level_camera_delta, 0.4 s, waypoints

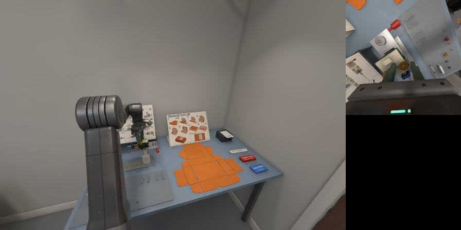R -221 471 653, 0 100 -1, -24 -1 -97, 40. Camera 707, 0 40 92, 100 0 0

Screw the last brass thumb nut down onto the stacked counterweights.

R500485495500500500500
